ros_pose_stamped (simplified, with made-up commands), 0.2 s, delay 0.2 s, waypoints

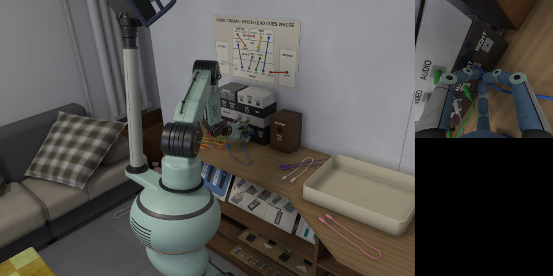R 604 214 61, 86 -15 -48, -49 1 -87, 5, tips 0 -16 144, 7 2 136, -7 2 135. Base. Camera -716 -866 923, 61 65 -45, 70 -71 -7
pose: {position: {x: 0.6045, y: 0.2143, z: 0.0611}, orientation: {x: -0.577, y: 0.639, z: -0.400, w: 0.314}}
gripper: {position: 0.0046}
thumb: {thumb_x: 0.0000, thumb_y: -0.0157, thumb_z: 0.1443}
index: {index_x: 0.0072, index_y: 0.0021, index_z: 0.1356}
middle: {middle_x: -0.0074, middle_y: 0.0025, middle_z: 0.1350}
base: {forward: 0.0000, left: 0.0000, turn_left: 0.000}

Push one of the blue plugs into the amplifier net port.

pose: {position: {x: 0.6171, y: 0.2144, z: 0.0623}, orientation: {x: -0.577, y: 0.639, z: -0.401, w: 0.314}}
gripper: {position: 0.0002}
thumb: {thumb_x: 0.0000, thumb_y: -0.0123, thumb_z: 0.1428}
index: {index_x: -0.0040, index_y: -0.0008, index_z: 0.1284}
middle: {middle_x: 0.0025, middle_y: -0.0007, middle_z: 0.1283}
base: {forward: 0.0003, left: 0.0000, turn_left: 0.000}
